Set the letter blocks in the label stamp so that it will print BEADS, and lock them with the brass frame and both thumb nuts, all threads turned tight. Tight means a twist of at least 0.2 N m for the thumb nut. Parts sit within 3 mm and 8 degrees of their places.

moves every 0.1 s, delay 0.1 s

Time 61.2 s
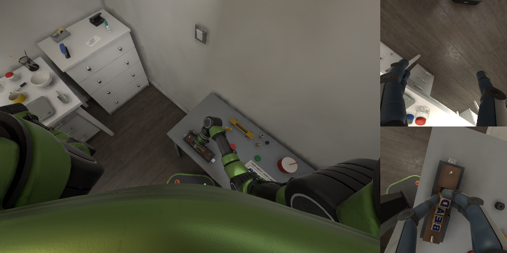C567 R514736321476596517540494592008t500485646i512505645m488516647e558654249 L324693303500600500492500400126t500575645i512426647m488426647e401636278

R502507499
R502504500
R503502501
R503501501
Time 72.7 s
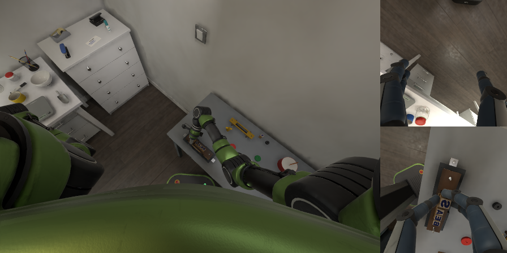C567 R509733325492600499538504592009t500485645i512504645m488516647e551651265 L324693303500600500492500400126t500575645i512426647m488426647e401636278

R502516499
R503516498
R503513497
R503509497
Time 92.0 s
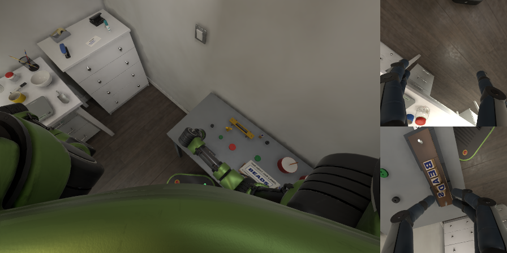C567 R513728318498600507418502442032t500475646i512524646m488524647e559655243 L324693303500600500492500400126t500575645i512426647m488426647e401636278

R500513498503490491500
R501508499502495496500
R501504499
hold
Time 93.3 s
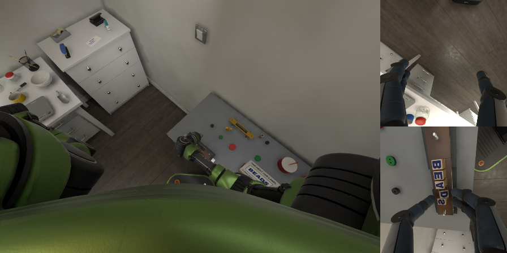C567 R514735319512598512431517429030t500475646i512523646m488523647e556654245 L324693303500600500492500400126t500575645i512426647m488426647e401636278

R503513501
R503510501
R502507500
hold
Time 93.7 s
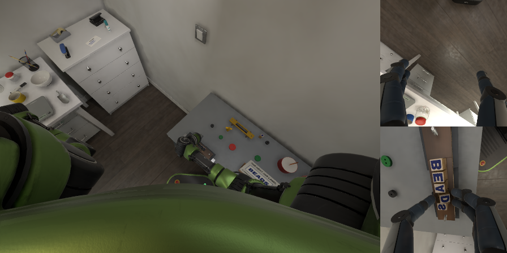C567 R515740319512598512431517430030t500475646i512523646m488523647e554654246 L324693303500600500492500400126t500575645i512426647m488426647e401636278

hold
hold
Rt500504500i500496500m500495500
Rt500505500m500494500
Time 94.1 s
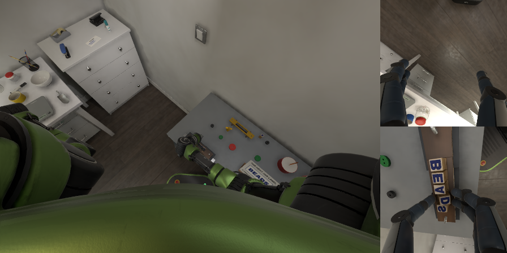C567 R515741319512598512431517430030t500476646i512523646m488523647e554654246 L324693303500600500492500400126t500575645i512426647m488426647e401636278

Rt500505500i500496500m500494500
Rt500505500i500496500m500494500
Rt500505500i500496500m500494500
Rt500505500i500496500m500494500
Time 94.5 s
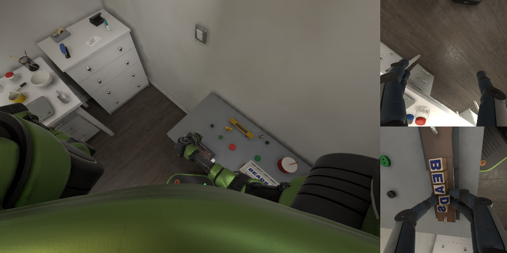C567 R515741319512598512431517430018t500482646i512518646m488516647e554654246 L324693303500600500492500400126t500575645i512426647m488426647e401636278

Rt500502499i500499500m500498499
Rt500504498i500497499m500496498
Rt500506497i500496498m500495497
Rm500494498
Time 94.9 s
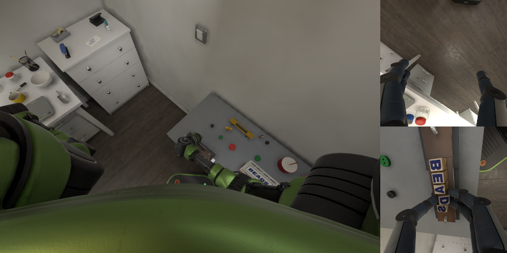C567 R515741319512598512431517430017t500482646i512517647m488515647e554654246 L324693303500600500492500400126t500575645i512426647m488426647e401636278

Rt500506498
Ri500496499
hold
hold
R501499500499500502500
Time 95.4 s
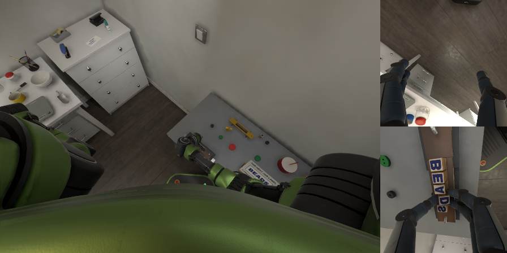C567 R515741319512598512431517430016t500483645i512517646m488515647e554654246 L324693303500600500492500400126t500575645i512426647m488426647e401636278

R502498501497500503500
R502498501495500505500
R502497501494500505500
R502498500494500506500
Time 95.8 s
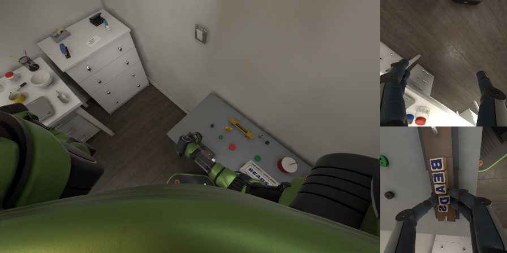C567 R515740320509599509430513429016t500483645i512517646m488515647e555654246 L324693303500600500492500400126t500575645i512426647m488426647e401636278

R502498500495500506500
R502498500495500505500
R501499499496500504500
R501499499
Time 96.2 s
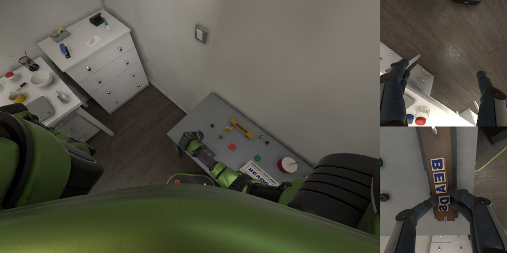C567 R515740320503600503430504429016t500483645i512517646m488515647e556654246 L324693303500600500492500400126t500575645i512426647m488426647e401636278

hold
hold
hold
R501499499500500501500
R501500500499500502500
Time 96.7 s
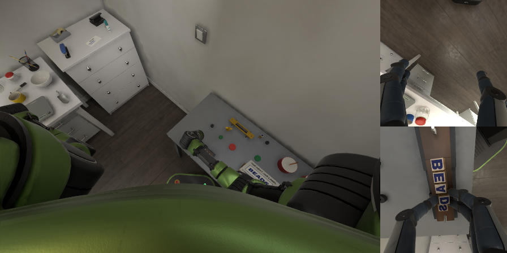C567 R515740320501600501430502429016t500483645i512517646m488515647e556654246 L324693303500600500492500400126t500575645i512426647m488426647e401636278

R501500500498500502500
R501500500497500503500
R501500499497499503500
R501500500497499503500
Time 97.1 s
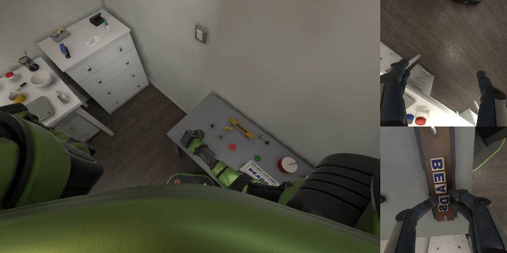C567 R515740320499600499430498429016t500483645i512517646m488515647e556654246 L324693303500600500492500400126t500575645i512426647m488426647e401636278

R501501500497500503500
R502501500496500503500
R502502500497500503500
R502502500497500503500
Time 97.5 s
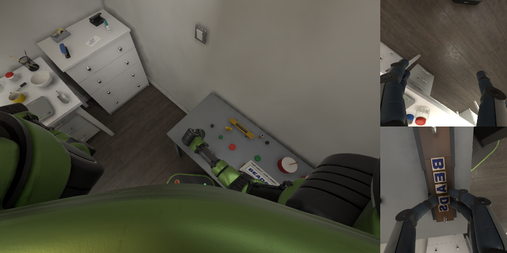C567 R515740320496600495430493429016t500483645i512516646m488515647e556654246 L324693303500600500492500400126t500575645i512426647m488426647e401636278

R502502500
R502502500498500502500
R501502500
R501501500
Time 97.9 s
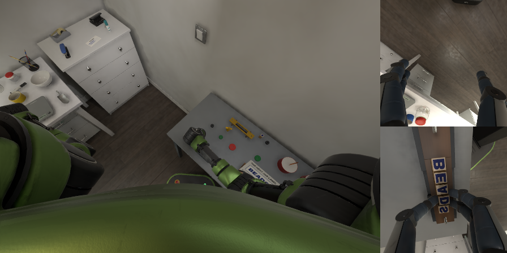C567 R515741320493599492431490429016t500483645i512516646m488515647e556654247 L324693303500600500492500400126t500575645i512426647m488426647e401636278

hold
hold
Rt500505499
Rt500502499i500498499m500497499
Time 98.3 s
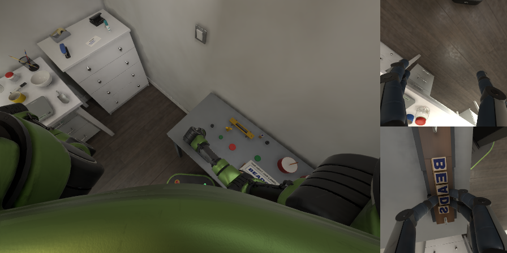C567 R515741320493599492431489429016t500483645i512517646m488515647e556654247 L324693303500600500492500400126t500575645i512426647m488426647e401636278

Rt500500499i500501500m500501500
Rt500498500i500502500m500502500
Rt500497500i500503500m500503500
Rt500496500i500504500m500504500
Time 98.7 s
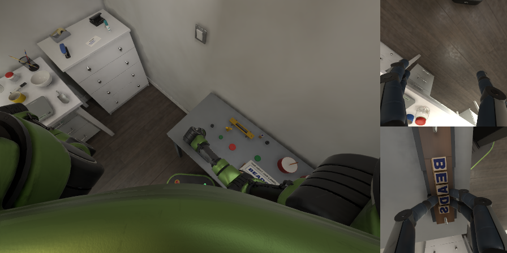C567 R515741321493599492431489429019t500481645i512518646m488516647e556654247 L324693303500600500492500400126t500575645i512426647m488426647e401636278

Rt500496500m500506500
Ri500503500
hold
R501498499
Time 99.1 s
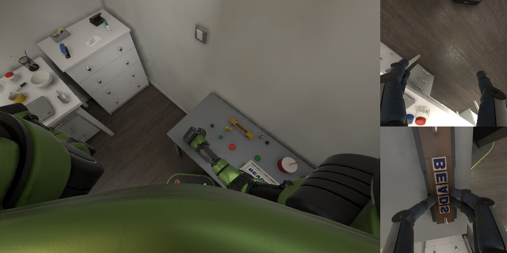C567 R515741320493599492431489429028t500477645i512522646m488522647e556654247 L324693303500600500492500400126t500575645i512426647m488426647e401636278

R501496499
R501492499
R501489499
R501484499
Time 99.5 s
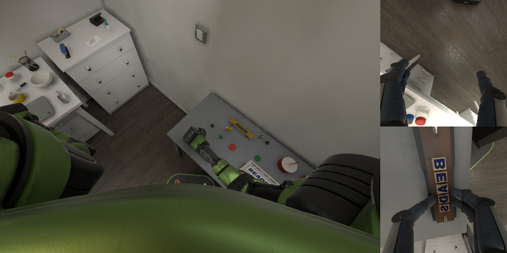C567 R515740321493599492431489429029t500477645i512522646m488523647e556654247 L324693303500600500492500400126t500575645i512426647m488426647e401636278

R501481499
R501483499
R501489499
hold
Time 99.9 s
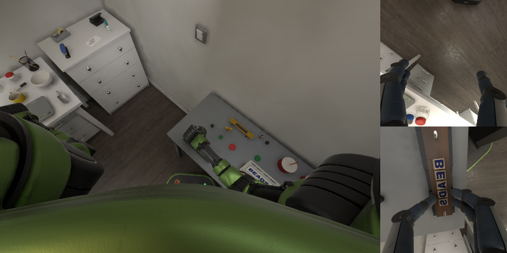C567 R516735321493599492431489429029t500477645i512522646m488523647e557655245 L324693303500600500492500400126t500575645i512426647m488426647e401636278

hold
hold
R502499499t500499500i500501500
R507499501t500490500i500509500m500509499
R516500505t500489500i500511500m500511499
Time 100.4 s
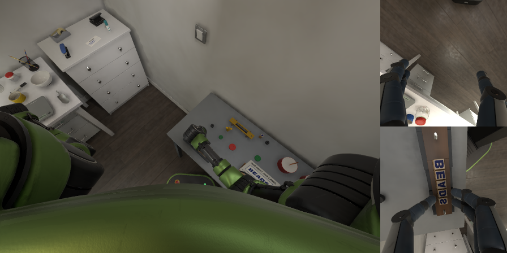C567 R516734321493599492431489429030t500476645i512523646m488523647e557655245 L324693303500600500492500400126t500575645i512426647m488426647e401636278

R532501511
R548502517501501500500m500505500
R562503522502501499500
R569503524502501498500
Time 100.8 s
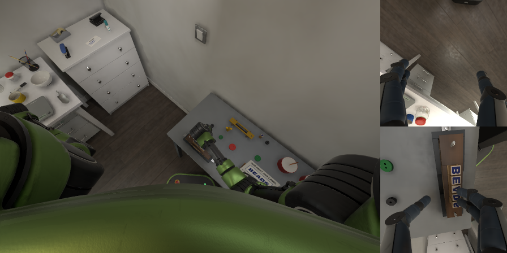C567 R526735325493599492430489429050t500466645i512533646m488533646e559655244 L324693303500600500492500400126t500575645i512426647m488426647e401636278

R573503526503501497500
R574503526503501497500
R575503526503501497500
R575503527503501497500
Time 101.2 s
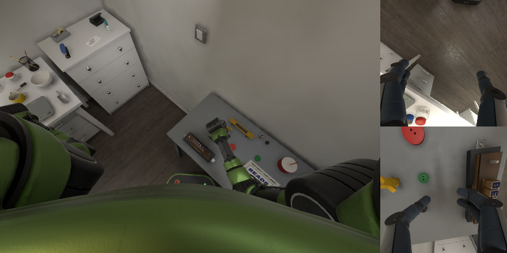C567 R549736333494600494430492430051t500466645i512533646m488533646e559655243 L324693303500600500492500400126t500575645i512426647m488426647e400636278

R575503527503501497500
R575503526503501497500
R575503527503501497500
R575504526503501497500
